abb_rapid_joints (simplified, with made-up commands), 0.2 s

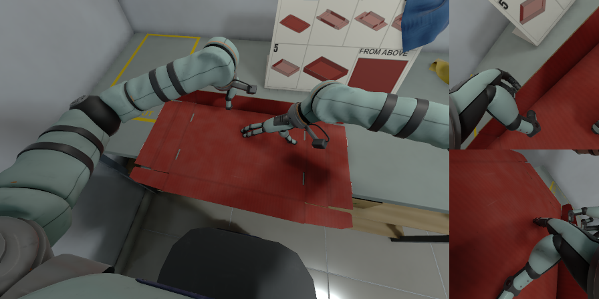R joints 81 53 -75 104 107 -53 -12, 483 -42 775, 1 -1 -100, 4 100 -1, 81, tips 13 -32 88, 20 117 86, 3 126 88. L joints 73 41 -50 101 80 -110 97, 574 91 823, -13 1 -99, -99 3 13, 27, tips 13 -12 91, 13 -67 92, 3 -36 52. Torso joints 148. Base. Head 12 48. Camera 195 16 1238, 44 14 -89, 20 -98 -5
T_ROB_R: MoveAbsJ [81.3,52.6,-75.1,103.9,107.0,-53.4,-11.8], v10, fine, tool0;
T_ROB_R: g_MoveTo 80.6;
T_ROB_R: Set_thumb [13.0,-31.9,88.5];
T_ROB_R: Set_index [20.1,116.6,86.2];
T_ROB_R: Set_middle [3.0,126.5,87.6];
T_ROB_L: MoveAbsJ [72.5,40.8,-49.6,101.0,79.5,-109.5,97.0], v10, fine, tool0;
T_ROB_L: g_MoveTo 27.0;
T_ROB_L: Set_thumb [13.1,-11.8,90.7];
T_ROB_L: Set_index [13.1,-67.3,91.6];
T_ROB_L: Set_middle [3.3,-35.5,52.2];
Set_torso [148.1];
Set_base [0.0,0.0,0.0];
Set_head [11.9,48.0];

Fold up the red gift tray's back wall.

T_ROB_R: MoveAbsJ [80.9,51.9,-75.9,102.9,106.2,-53.6,-11.3], v30, fine, tool0;
T_ROB_R: g_MoveTo 80.3;
T_ROB_R: Set_thumb [12.3,-30.9,89.2];
T_ROB_R: Set_index [19.5,115.4,87.8];
T_ROB_R: Set_middle [0.0,112.5,99.2];
T_ROB_L: MoveAbsJ [72.6,40.8,-49.5,100.7,79.4,-109.4,96.8], v20, fine, tool0;
T_ROB_L: g_MoveTo 26.7;
T_ROB_L: Set_thumb [13.1,-12.0,90.7];
T_ROB_L: Set_index [13.4,-67.2,91.0];
T_ROB_L: Set_middle [3.3,-35.6,52.2];
Set_head [11.7,48.0];
